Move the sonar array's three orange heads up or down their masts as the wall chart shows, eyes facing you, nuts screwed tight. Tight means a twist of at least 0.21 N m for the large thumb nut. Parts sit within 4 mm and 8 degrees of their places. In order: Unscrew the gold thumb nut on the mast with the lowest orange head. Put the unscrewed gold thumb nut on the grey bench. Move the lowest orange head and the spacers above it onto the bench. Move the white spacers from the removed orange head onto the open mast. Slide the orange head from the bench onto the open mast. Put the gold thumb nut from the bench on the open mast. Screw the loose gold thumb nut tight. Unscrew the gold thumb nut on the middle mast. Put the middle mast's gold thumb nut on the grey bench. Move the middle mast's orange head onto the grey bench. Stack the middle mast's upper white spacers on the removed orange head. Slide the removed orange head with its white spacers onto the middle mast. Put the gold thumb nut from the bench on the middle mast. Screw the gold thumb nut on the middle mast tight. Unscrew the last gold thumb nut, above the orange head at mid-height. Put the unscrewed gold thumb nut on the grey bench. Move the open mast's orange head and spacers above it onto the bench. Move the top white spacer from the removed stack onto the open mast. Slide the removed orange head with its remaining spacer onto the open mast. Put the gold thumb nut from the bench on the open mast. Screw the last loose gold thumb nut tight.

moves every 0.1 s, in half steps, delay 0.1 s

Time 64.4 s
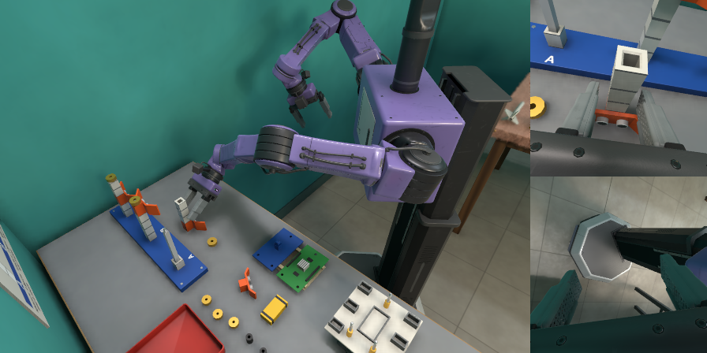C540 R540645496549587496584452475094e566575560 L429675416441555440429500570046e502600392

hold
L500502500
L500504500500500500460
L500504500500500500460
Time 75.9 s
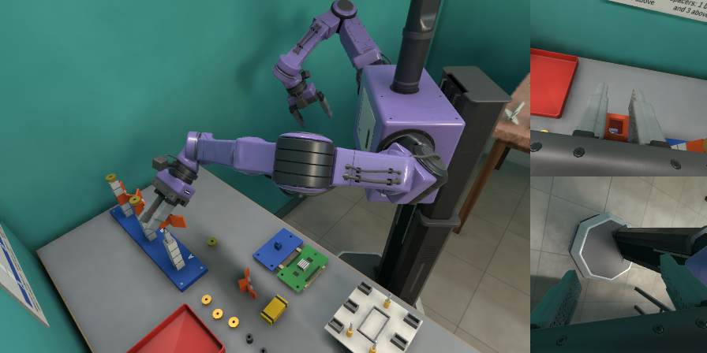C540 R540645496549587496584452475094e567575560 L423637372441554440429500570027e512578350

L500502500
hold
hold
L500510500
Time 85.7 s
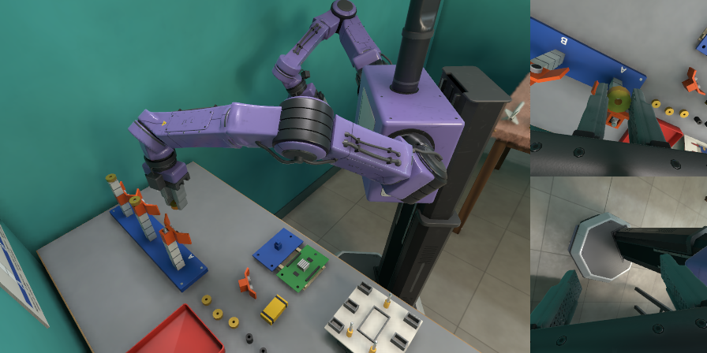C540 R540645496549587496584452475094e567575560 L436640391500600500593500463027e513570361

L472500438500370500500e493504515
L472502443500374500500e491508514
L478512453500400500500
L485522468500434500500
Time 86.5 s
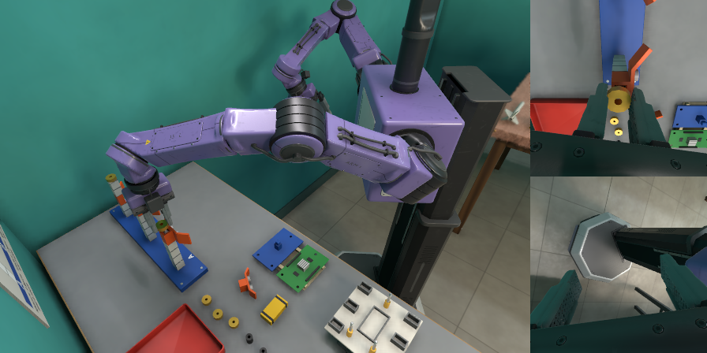C540 R540645496549587496584452475094e566575560 L429644378500600500581500558027e511572364

hold
L502504501
L502510501
L502514501
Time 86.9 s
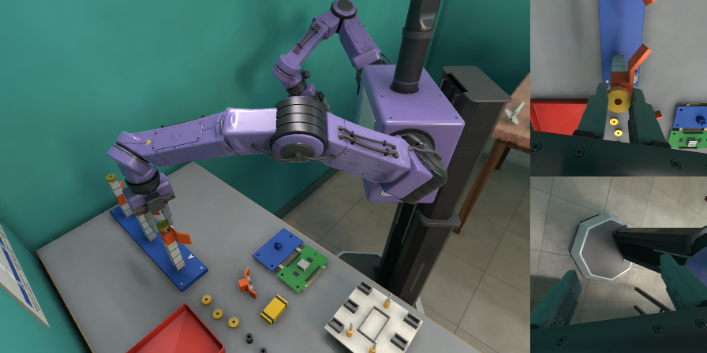C540 R540645496549587496584452475094e566575560 L430644378500600500582500558027e511572364

L502514501500508500500
L500510500500548500500
L501504498500596500500
L501502498500632500500e497516470
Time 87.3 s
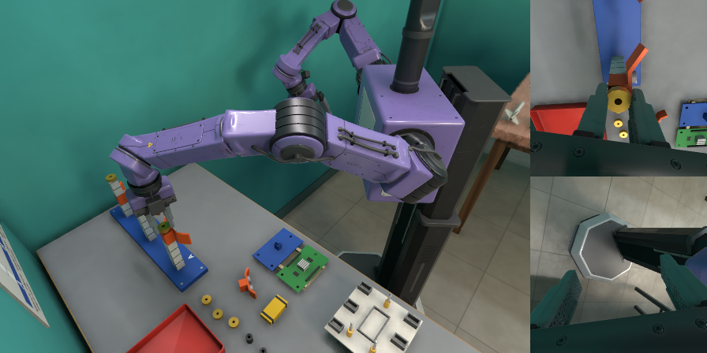C540 R540645496549587496584452475094e566575560 L430646378500600500589500545027e510572364

L499502497500644500500
L497502497500646500500
L497502497500646500500e495524469
L495502496500646500500
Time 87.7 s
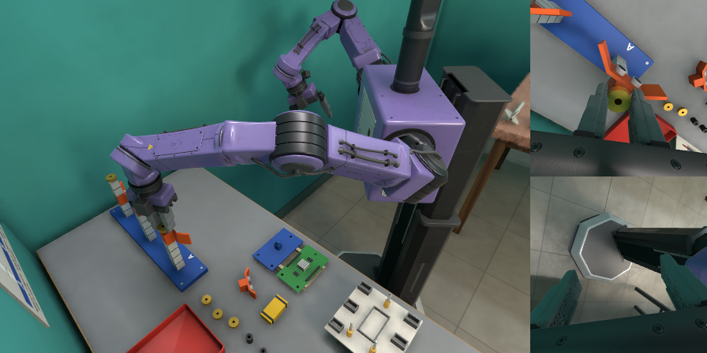C540 R540645496548587496584452475094e566575560 L431646378500600500593500462027e510575359

L494502498500648500500
L494502498500648500500
L492502498502646501500e497528476
L492502499502646501500e497530476
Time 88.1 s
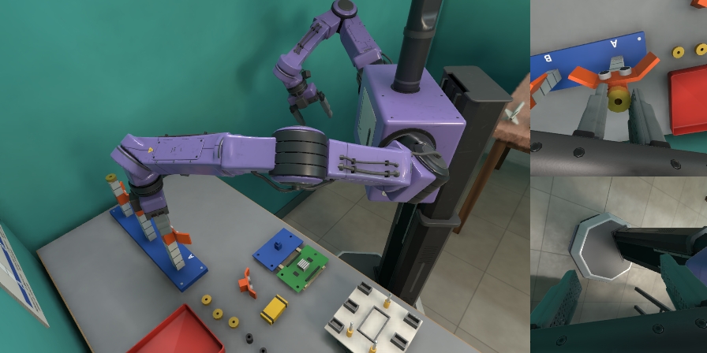C540 R540645496548587496584452475094e566575560 L431646378501600500529500404027e509578354

L492502499502646501500e494532479
L491502501501648503500e495528482
L491502501501646503500e497526482
L492502504501646503500e497526482
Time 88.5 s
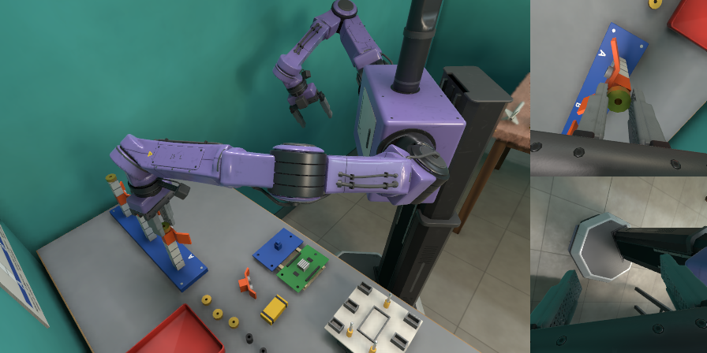C540 R540645496548587496584452475094e566575560 L431646378501600499444500417027e509583351

L492502504502646501500
L494502504502648501500
L494502504502648501500
L496502505502648501500e495528488
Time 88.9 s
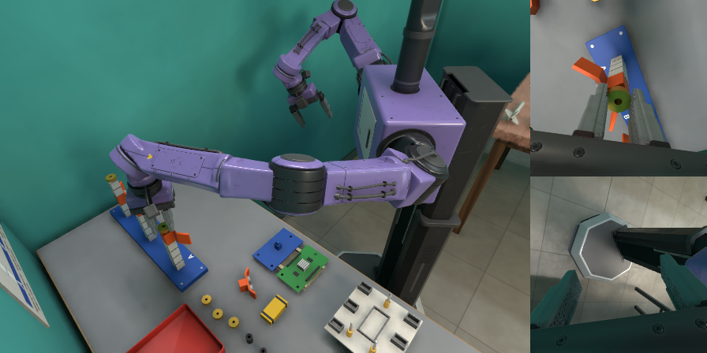C540 R540645496548587496584452475094e566575560 L430646377500600499400500490027e508587348

L496502505502646501500
L498502506503646499500
L498502506503648499500
L498502506503648499500e495528496
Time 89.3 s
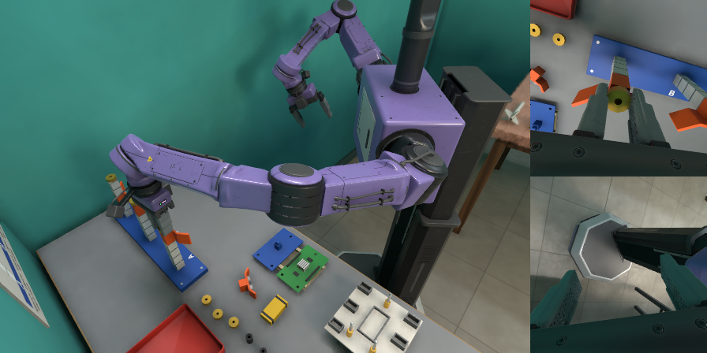C540 R540645496549587496584452475094e566575560 L430646377500600499429500571027e508592346

L501502504503648499500
L501502504503646499500
L501502503500638500500e495526496
L501502503500598500500
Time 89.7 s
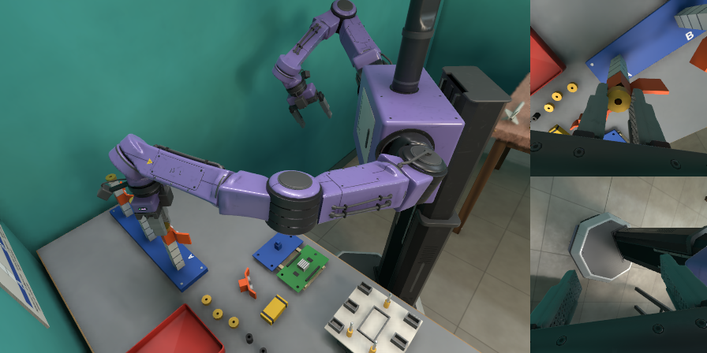C540 R540645496549587496584452475094e567575560 L430646378500600500510500599027e507596346

hold
hold
L500502500500502500500
hold
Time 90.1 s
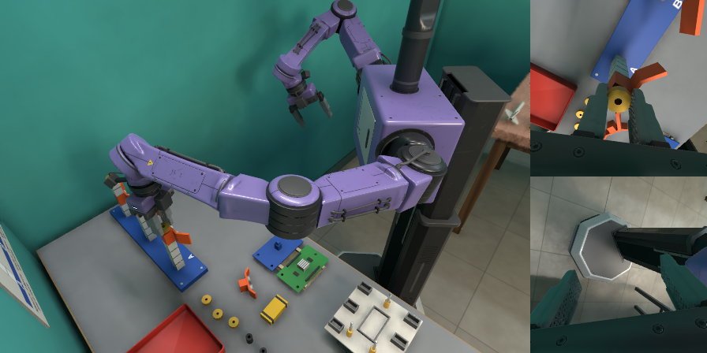C540 R540645496549587496584452475094e567575560 L430646378500600500541500591027e507598345

hold
L500502500500452500511
L500502500500402500500
L500502500500362500500e503480503
L502500501500354500500
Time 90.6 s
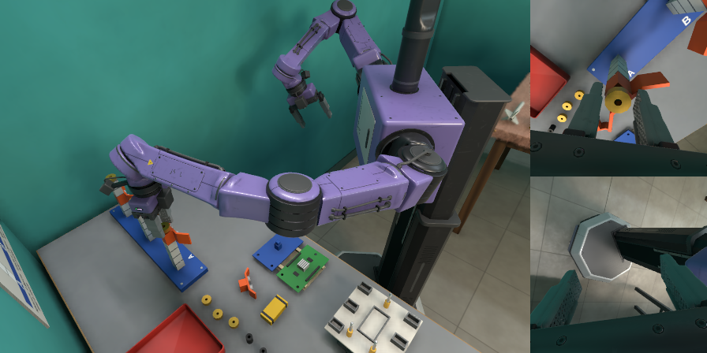C540 R540645496549587496584452475094e566575560 L430647378500600500508500600038e507597346

L502498501500354500500
L500498500500354500500e503478505
L500498500500354500500
L500500500500354500500
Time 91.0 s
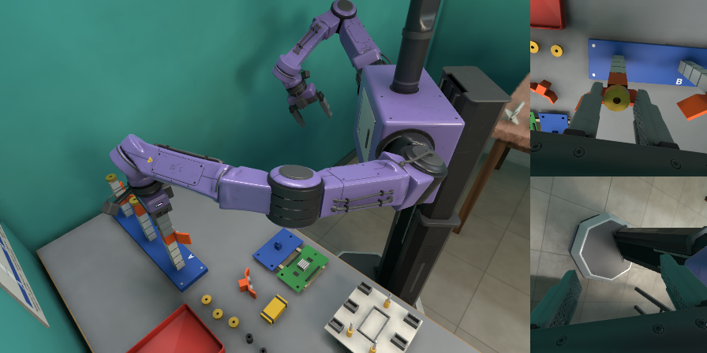C540 R540645496549587496584452475094e567575559 L430646378500600500428500569038e508593346

L500500500500354500500
L500500500500354500500e503478509
L500498500500354500500
L500498500500354500500
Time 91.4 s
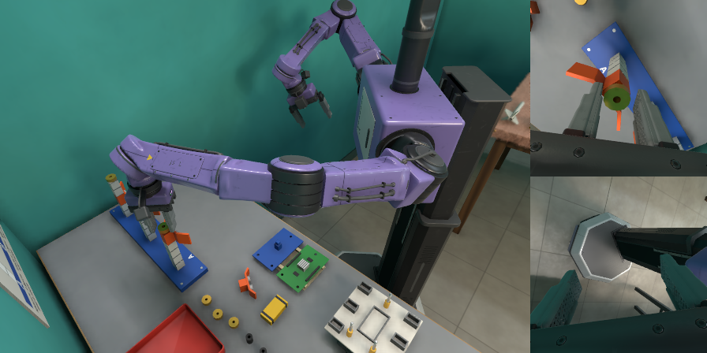C540 R540645496549587496584452475094e566575560 L430647378500600500401500488038e508588348

L500498500500354500500e502476513
L501498498500354500500
L500498500500354500500
L500500500500354500500e503478518
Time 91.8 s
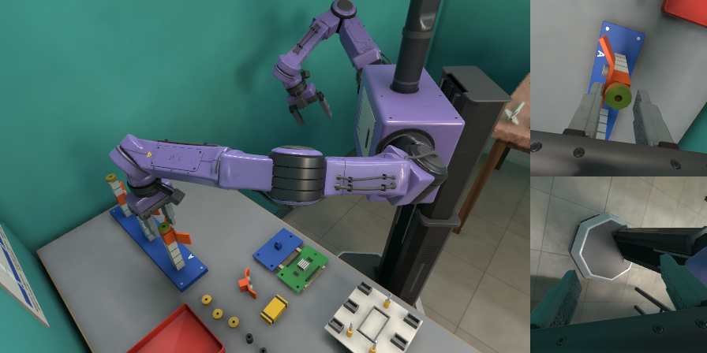C540 R540645496549587496584452475094e566575560 L430646378500600500446500416038e509584350

L500500500500354500500
L502500501500354500500
L500498500500354500500
L500498500500354500500e504478520
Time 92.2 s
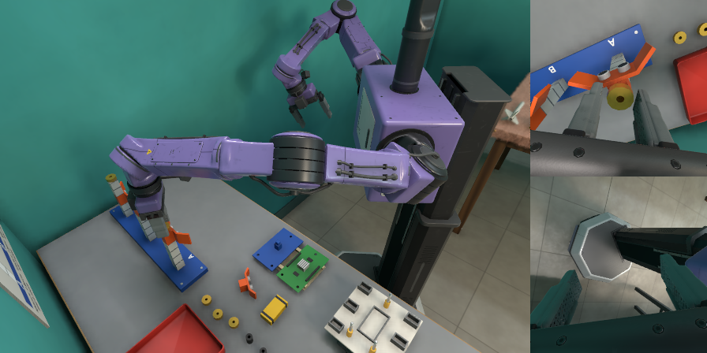C540 R540645496549587496584452475094e566575560 L430647378500600500531500405038e509580353

L501498498500354500500
L500500500500354500500
L500500500500354500500
L500500500500354500500e506482527
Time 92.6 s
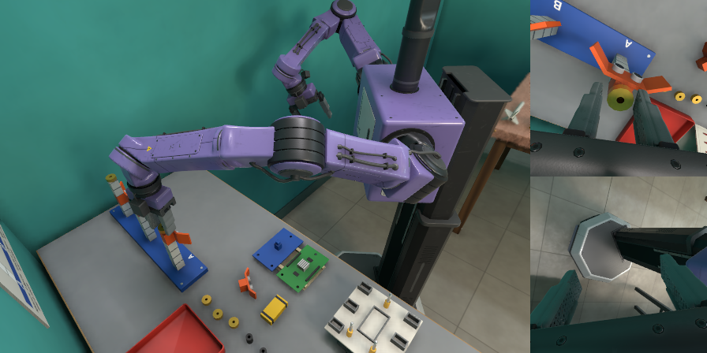C540 R540645496549587496584452475094e566575560 L430646378500600500593499464038e510576358

L500498500500354500500
L500500500500370500462
L500498500500452500500
L500500500500546500500e500506487
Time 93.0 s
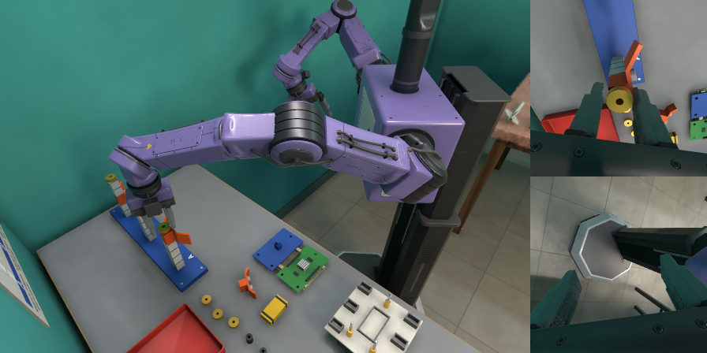C540 R540645496549587496584452475094e566575560 L430646378501600500589499545027e510573363

L499500497499618502500
L499500497499642502500
L497500497499648502500e498520466
L497500497500650500500
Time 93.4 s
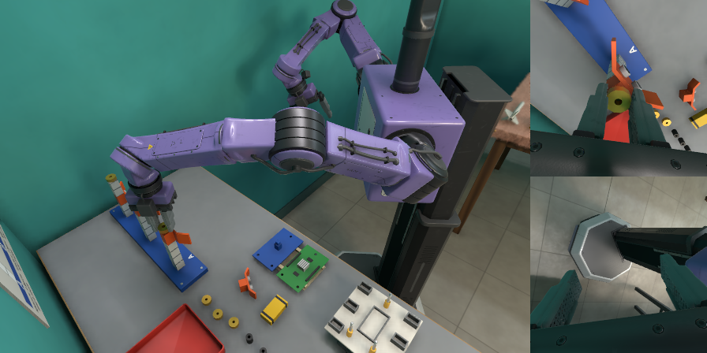C540 R540645496548587496584452475094e566575560 L430646378501600500599499485027e510574360

L495500496502650501500
L494500498502650501500
L494500498502648501500e496526473
L492500498501648503500
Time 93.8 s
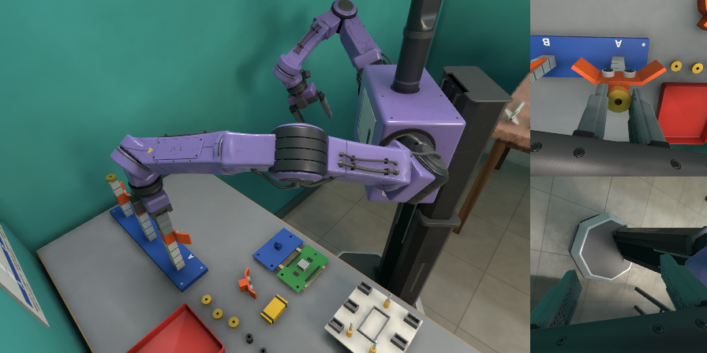C540 R540645496548587496584452475094e567575560 L431646378501600500550500413027e510578355

L492500499501648503500
L492500499501648503500e494528479
L491500501501648503500e496528480
L493500502502648501500e498530480
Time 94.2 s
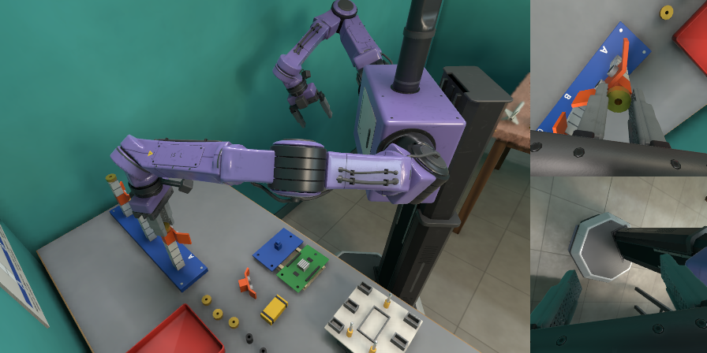C540 R540645496548587496584452475094e566575560 L431646378501600500465500406027e509582352

L493500502502648501500
L492500504502648501500
L494500504502648501500
L494500504504650501500e496528486
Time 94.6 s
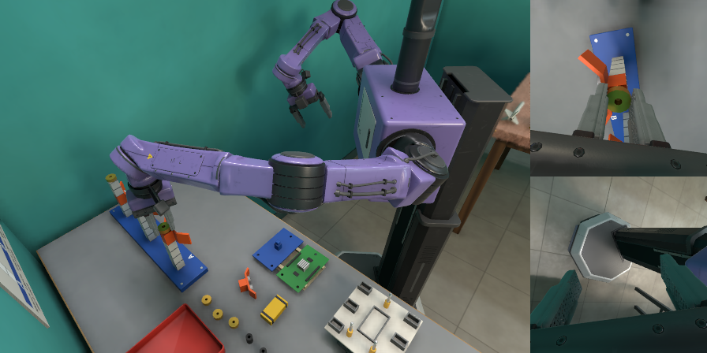C540 R540645496548587496584452475094e566575560 L430646377501600499405500468027e508586349

L496500505504650501500
L496500505502650501500
L498500506502648501500e497528491
L498500506502648501500
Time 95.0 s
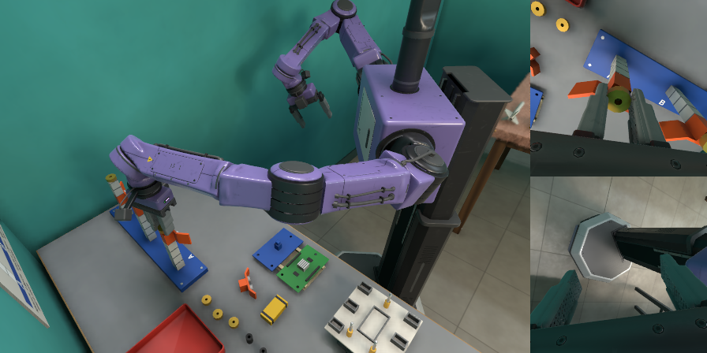C540 R540645496549587496584452475094e566575560 L430647377500600499415500553027e508591347

L498500506503648499500
L499500504503648499500e494528498
L501500504503648499500
L501500503502642501500
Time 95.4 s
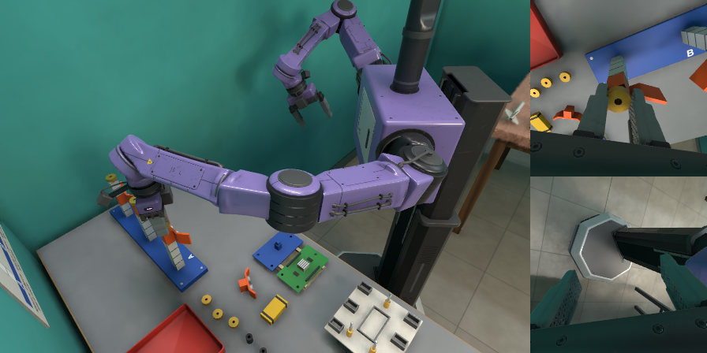C540 R540645496549587496584452475094e566575560 L430647378500600500487500599027e507595346

L499500502500600500500
L499500502500552500500
hold
hold
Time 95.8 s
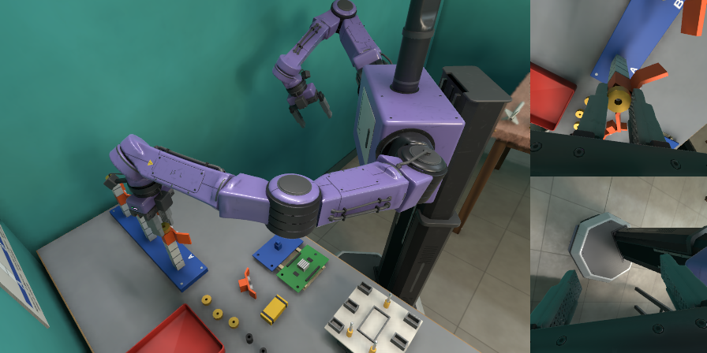C540 R540645496549587496584452475094e566575560 L430647378500600500541500591027e507598346

L500500500
L500500500502492501511
L500500500500452500500e503498499
L500498500500404500500
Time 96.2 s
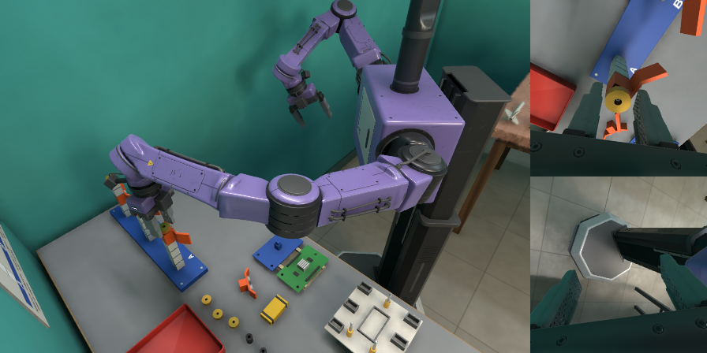C540 R540645496549587496584452475094e566575560 L430647378500600500539500592038e507598346

L500498500500368500500
L500498500500356500500e503478503
L501500498500354500500
L500500500500354500500
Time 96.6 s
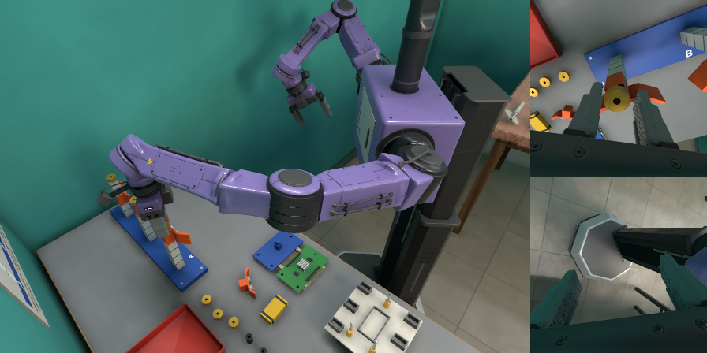C540 R540645496549587496584452475094e566575560 L430646378500600500465500594038e507595346

L500500500500354500500e502478507
L500498500500354500500
L502498501500354500500
L500500500500354500500e503476509
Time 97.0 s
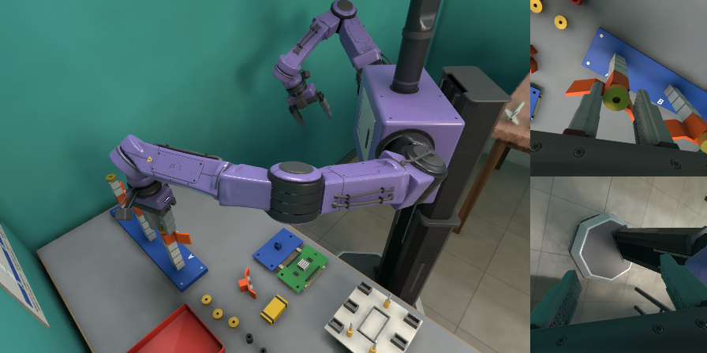C540 R540645496549587496584452475094e566575560 L430647378500600500405500532038e508591347

L500500500501354498500
L500500500501354498500
L500498500500354500500e503478511
L500498500500354500500
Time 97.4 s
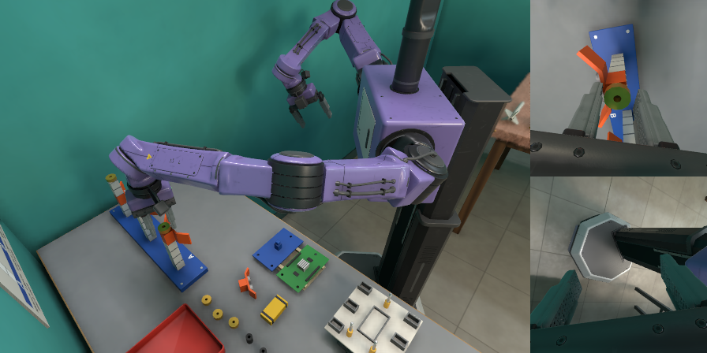C540 R540645496549587496584452475094e566575559 L430647378500600500415500447038e508586349

L502498501500354500500
L502500501500354500500
L500500500500354500500e503476518
L500500500500354500500
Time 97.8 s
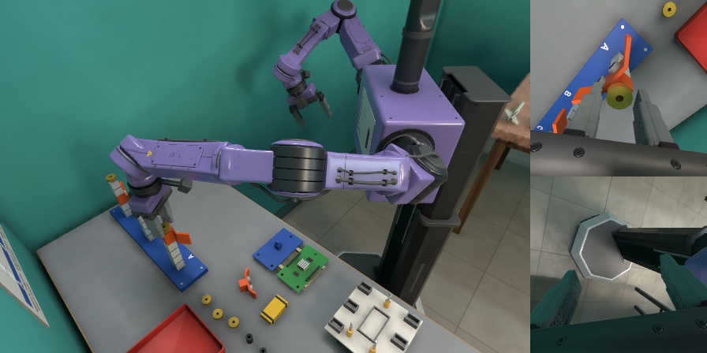C540 R540645496549587496584452475094e566575559 L430647378500600500487500401038e509582351

L501500498500354500500
L501498498500354500500e503478522
L500498500500354500500
L500498500500354500500
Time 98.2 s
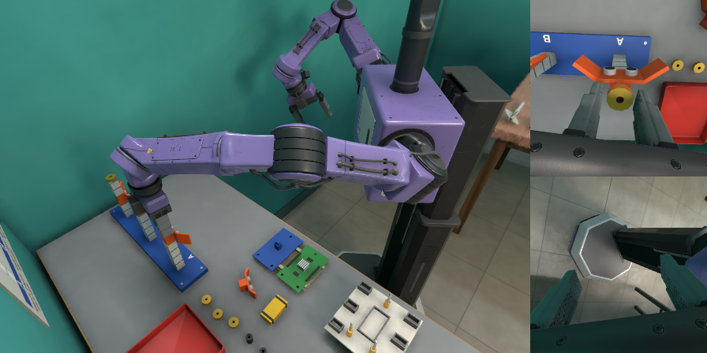C540 R540645496549587496584452475094e566575560 L430647378500600500569500428038e510578355

L500500500500354500500e502482526
L500500500500354500500
L500500500500354500500
L500500500500370500462
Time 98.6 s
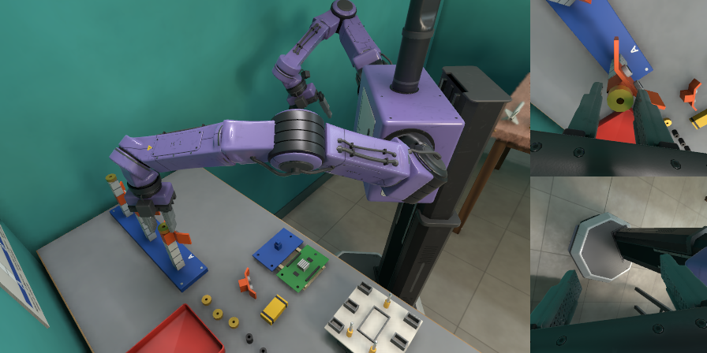C540 R540645496549587496584452475094e566575559 L430647378500600500600500508038e510575360

L500498500500452500500
L500498500500546500500e501506485
L498498499500618500500
L498498499501642503500
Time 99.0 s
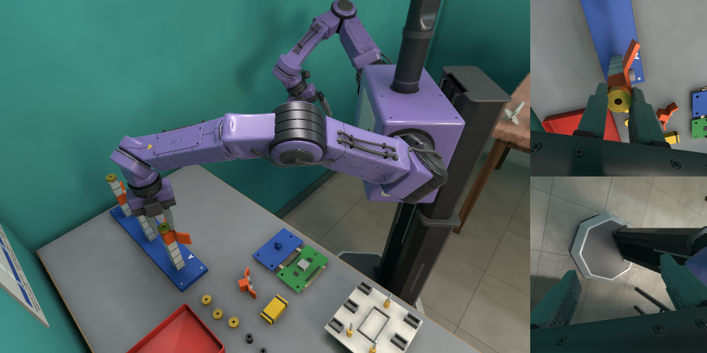C540 R540645496549587496584452475094e566575559 L430647378501600500596499527027e510573363

L496498499501648503500
L496498499502650501500e496524467
L496498499500650500500
L494498498502650501500
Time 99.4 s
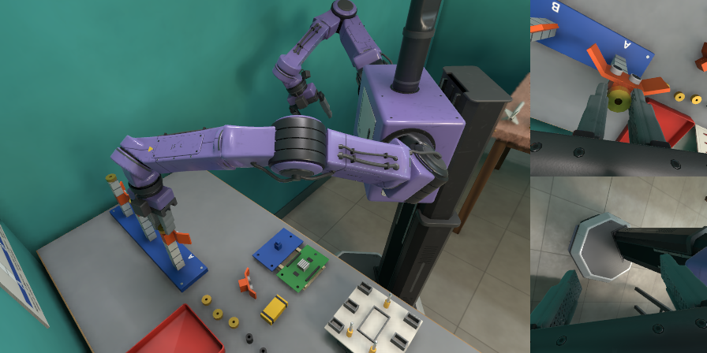C540 R540645496548587496584452475094e566575560 L431647378501600500583499443027e510576358

L494498498502648501500e498526474
L494498500502648501500
L494498500501648503500
L494498500501650503500e497526478
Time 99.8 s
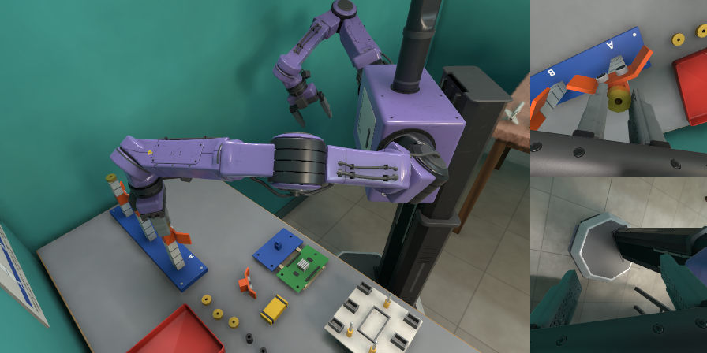C540 R540645496548587496584452475094e566575560 L431647378501600500509500400027e509580353

L493498502501650503500
L493498502501648503500
L493498502502648501500e497530484
L495498503502648501500
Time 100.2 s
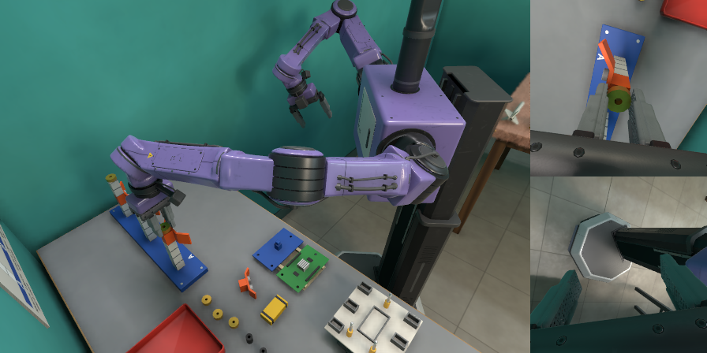C540 R540645496548587496584452475094e566575560 L431647378501600499428500430027e509584350

L494498504504650501500
L494498504504650501500
L496498505502650501500e495528490
L496498505502648501500
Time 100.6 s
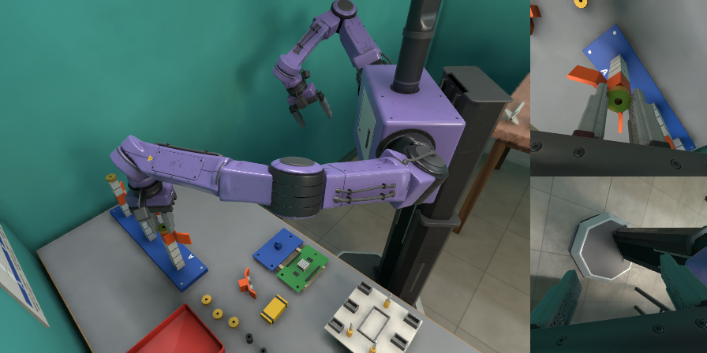C540 R540645496548587496584452475094e566575560 L430647378500600499401500512027e508589348

L497498503502648501500
L499498504503648499500
L499498504503650499500e495528496
L499498504503650499500
